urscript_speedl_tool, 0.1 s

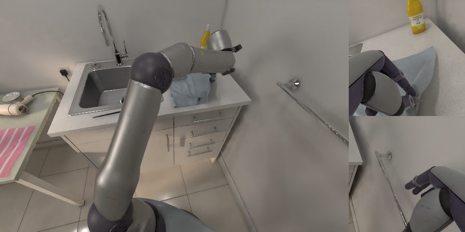R 409 217 191, 0 100 0, 62 0 78, 106, tips 16 -12 136, 28 115 137, 6 116 138, -18 116 134. L 187 420 632, 28 96 5, 34 -5 -94, 0, tips 16 -42 137, 23 -55 138, 6 -34 89, -11 -28 70. Head 27 49. Camera 1442, 0 75 66, 100 0 0

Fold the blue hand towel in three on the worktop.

speedl(in_tool([0.000, 0.000, 0.000, 0.00, 0.00, 0.00]), a=5) # right
rq_move(0) # right
set_thumb([0.000, 0.000, 0.000]) # right
set_index([0.000, 0.000, 0.000]) # right
set_middle([0.000, 0.000, 0.000]) # right
set_ring([0.000, 0.000, 0.000]) # right
speedl(in_tool([-0.146, -0.041, -0.079, -0.01, 0.21, -0.04]), a=5) # left
rq_move(254) # left
set_thumb([0.000, 0.000, 0.000]) # left
set_index([0.000, 0.000, 0.000]) # left
set_middle([0.000, -0.002, -0.013]) # left
set_ring([0.000, 0.000, 0.000]) # left
set_head([0.00, 0.00])
